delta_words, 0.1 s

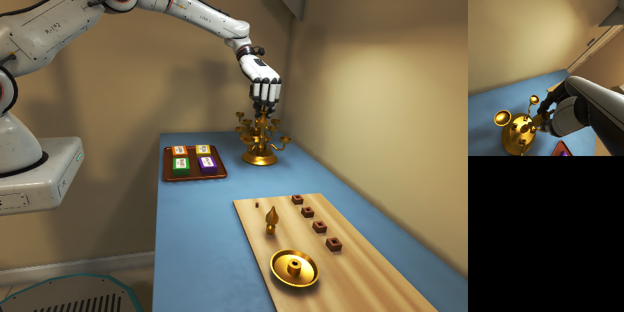R 115 215 903, 3 100 -5, 63 -6 -77, 0, tips 11 49 178, 35 77 179, 9 63 99, -14 59 88, -31 58 80. Base. Camera 392, 2 39 92, 100 -5 0

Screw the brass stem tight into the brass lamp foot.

R right 1 down 1 tipaway 0 open 1t514515495i495487494m500500500r500500500l500500500 B500500500
